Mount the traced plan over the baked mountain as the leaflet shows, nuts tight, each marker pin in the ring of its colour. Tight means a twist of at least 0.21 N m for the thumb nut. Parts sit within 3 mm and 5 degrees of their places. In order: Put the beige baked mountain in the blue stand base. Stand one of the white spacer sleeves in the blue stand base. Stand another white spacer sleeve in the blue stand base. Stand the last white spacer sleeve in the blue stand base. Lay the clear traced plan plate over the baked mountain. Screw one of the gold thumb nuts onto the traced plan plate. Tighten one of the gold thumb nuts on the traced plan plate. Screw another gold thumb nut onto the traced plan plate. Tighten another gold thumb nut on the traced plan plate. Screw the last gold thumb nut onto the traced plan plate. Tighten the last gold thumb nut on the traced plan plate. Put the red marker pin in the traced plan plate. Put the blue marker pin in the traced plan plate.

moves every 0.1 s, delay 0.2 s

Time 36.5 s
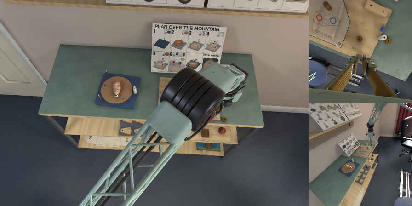C563 R585780382499600503598500521016e523620311

R449495509
R449494508
R450494507499501502500
R449494506
R449494508
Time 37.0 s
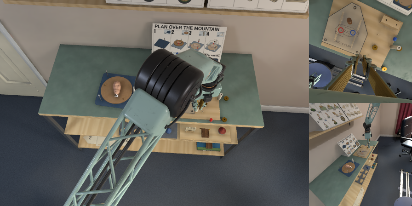C563 R558775386501600503598498520016e507608315

R449494508
R449494509499501501500
R449494509
R449495509500501502500
R449495509
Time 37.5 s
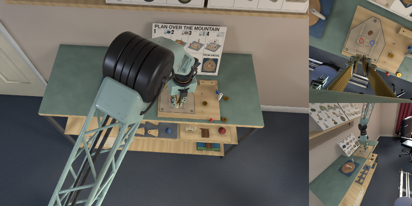C563 R527772390501600502598498518016e490600319

R449495509
R449496508
R449495508499501501500
R449495509
R449495508500501501500
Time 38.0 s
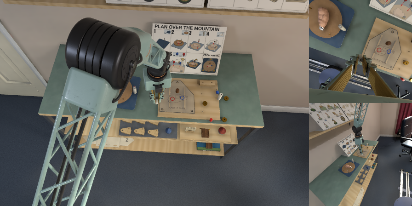C563 R502769394501600502598499517016e473594323

R449495507500501502500
R449493508
R450494508
R451495507500501502500
R450495508
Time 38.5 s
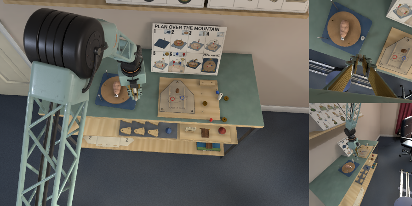C563 R474766399501600502599499516016e455590325

R450494508500501501500
R449493508
R449494507
R450495506500501502500
R454498506
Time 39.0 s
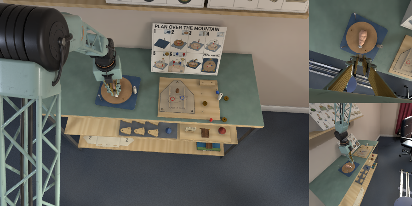C563 R446763402501600502599499514016e437588326

R462500505
R478504503500500501500
R493506501
R500506500
R501505500
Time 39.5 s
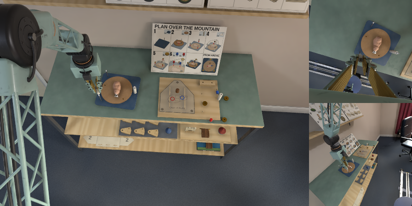C563 R427763405501600502599499513016e427589327

R500503500
R500502501
R500501500
R500501500
hold
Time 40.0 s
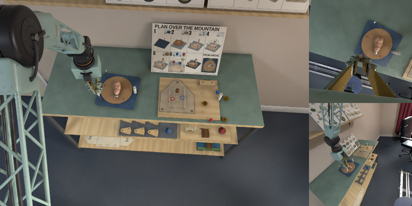C563 R427765405500600502599500513016e427590328

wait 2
R499501500
R499503501
R499504501501500499500
R500505500
R500505500
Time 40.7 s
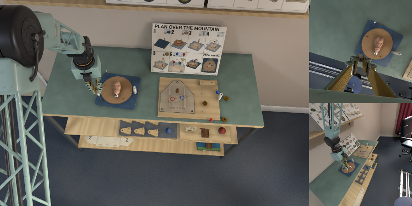C563 R427766405500600502599499513016e427591328

R500505500
R500504500
R500503500
R500503500
hold
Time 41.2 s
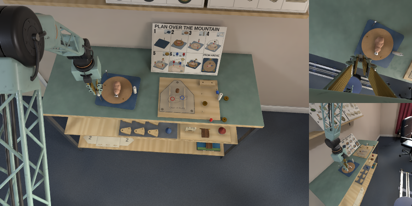C563 R427769405501600503599499513016e427592329

hold
hold
R500504500
R499510500
R499518500
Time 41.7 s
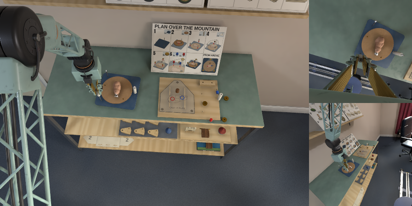C563 R427770405501600503599499513016e427593330

R499525500
R500528500
R500526499
R500518499
R500510500
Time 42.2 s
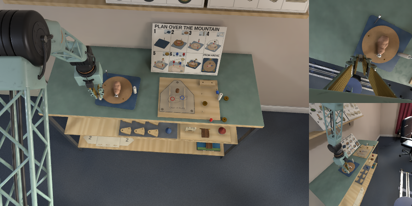C563 R427783405501600502599499513016e426601336

R500505500
R500503500
hold
hold
R500500500500500500518
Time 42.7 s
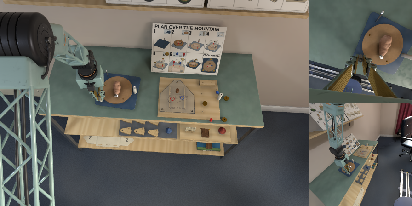C563 R427786405501600503599499513016e427603338

hold
hold
hold
hold
hold
R500499500
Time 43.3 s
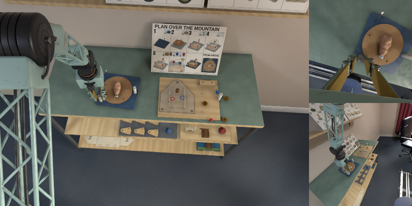C563 R427786405501600503599499513034e427603338

R500494500
R501486500
R505473499
R511466499
R528473499501500501500
R544486499501500501500
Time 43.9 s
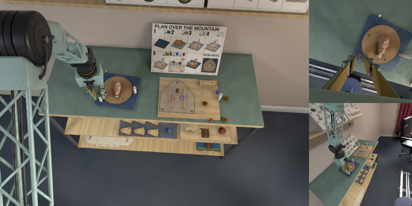C563 R428777405501600503599499513034e428596332

R554494499501499501500
R554496499502499500500
R554498500
R554500500502500500500
R554500500502499500500
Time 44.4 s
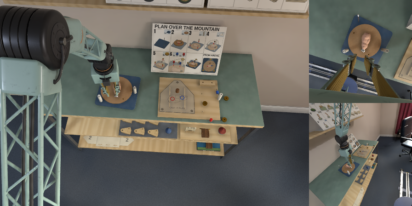C563 R456770404499600507599500515034e446593328

R555499499502499499500
R554500499503500499500
R554502499503500499500
R554501500503499499500
R554500500
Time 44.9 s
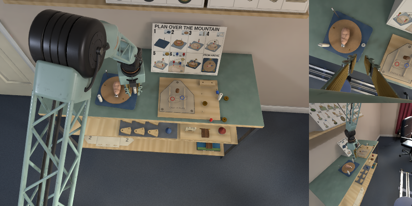C563 R483770404497599510599501516034e466595325

R554499499502500499500
R553500500503500499500
R553500500503499499500
R554499500503499499500
R553499499503500499500
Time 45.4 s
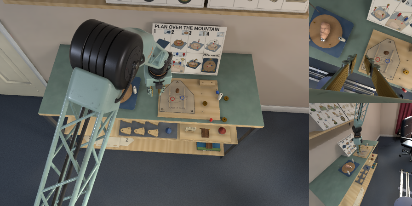C563 R515770404496599515598501518034e485599321

R552500499503500499500
R552500500503499499500
R553501500503499499500
R553502500503500499500
R553502499503500499500
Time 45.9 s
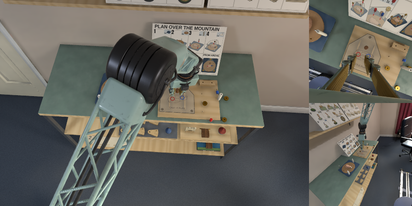C563 R544770404495598519598501519034e502606317

R554502500503500499500
R555500499503500499500
R554500499503499499500
R553500499504499499500
R554499499504500499500
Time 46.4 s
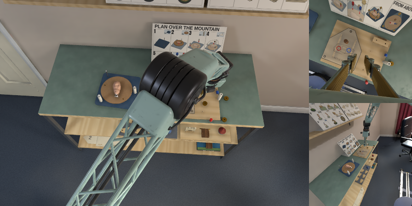C563 R574770404494597522598501521034e519617313

R554500499503500499500
R548505502503500499500
R538510503503500499500
R522512504
R507511504
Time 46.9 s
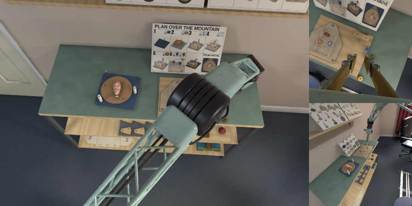C563 R599771404493597525598501522034e534633309

R499508503
R499504501
R499502501
hold
hold
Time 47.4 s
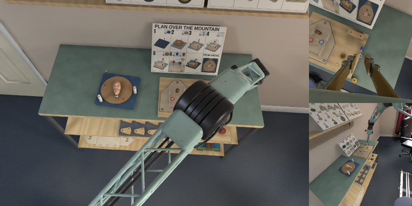C563 R603775405494596527598500522034e535636310

R500499500
hold
hold
R499504502
R499510503
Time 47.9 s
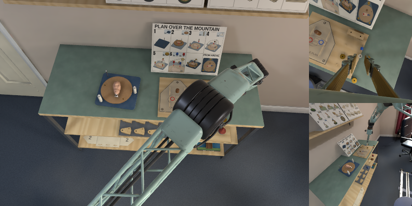C563 R602775405494596527598500522034e535636310

R498517505
R498521506
R499518505
R499511503
R499505501
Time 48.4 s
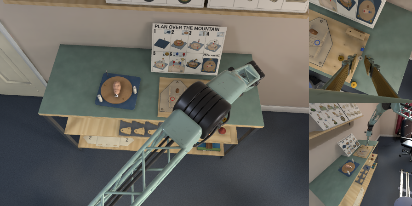C563 R602784408494596526598500522034e536643313

R500504501
hold
hold
hold
hold
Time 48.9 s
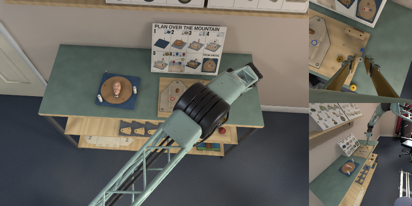C563 R602785408494596527598500522034e536644313

R500500500500500500475
hold
hold
hold
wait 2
R500499500
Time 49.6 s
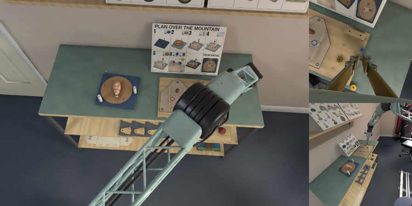C563 R602785408494596527598500522016e536644313

R500493500
R497486501
R486481503
R472482507
R459485511500501500500
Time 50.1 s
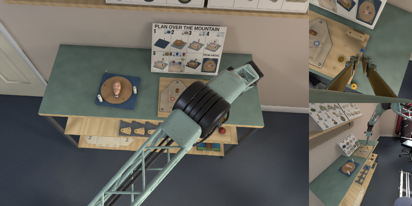C563 R599780409494596527598500522016e534639313

R450490513
R445493512
R445494511498500501500
R447494511499501501500
R448495513
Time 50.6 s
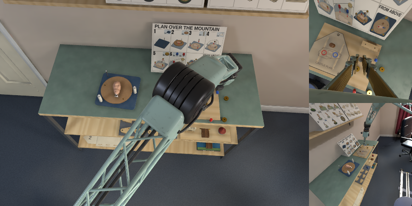C563 R572775415496596528598498520016e518623317

R447495513499500502500
R447495513499500502500
R448494513
R448493512499501501500
R448495512
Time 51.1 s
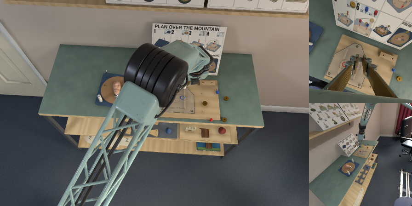C563 R543772421496596528598499518016e501613323

R448495512
R448495513500500501500
R448495514
R448493513500501501500
R448494512
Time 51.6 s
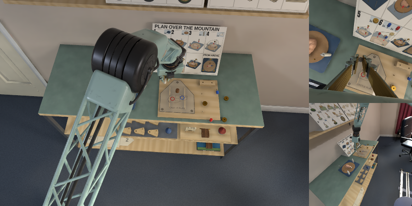C563 R515769428496596528599499517016e483606328

R448494511
R448495510500500501500
R448495511
R447494512500501501500
R447494512
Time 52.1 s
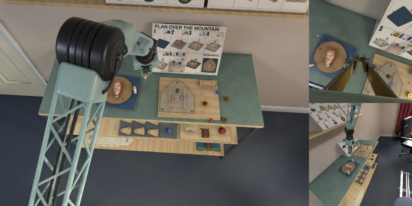C563 R483765435497596528599499515016e465602331

R448494511
R448494512500500501500
R448493513500501501500
R447493514
R447494514
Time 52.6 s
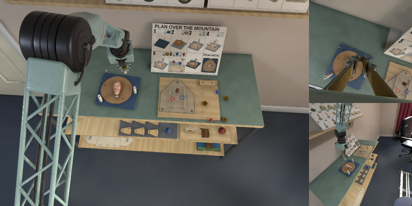C563 R457762441497596527599499514016e447600334

R451497513
R458501510500501501500
R475505506
R492507503
R500506500
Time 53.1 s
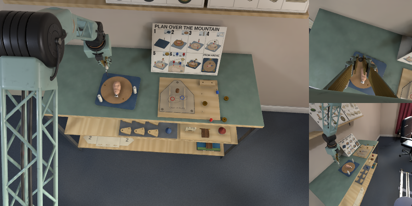C563 R434762446498596527599498512016e432602337

R500505499
R500503500
R500502500
R500502500
hold
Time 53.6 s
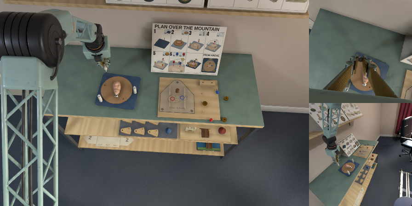C563 R433764446497596527599500512016e433603337

hold
hold
R500500500
R499502499501500499500
R499504499
R499505500
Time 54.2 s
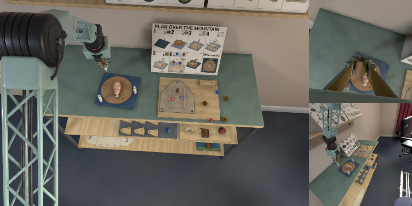C563 R433765446497596528599499512016e433603337

R500506499
R500506499
R500505500
hold
R500501500
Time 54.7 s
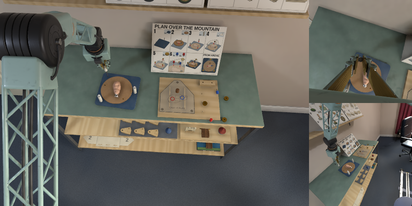C563 R433768446498596528599499512016e432605339

hold
hold
R500504501
R500509501
R500519501
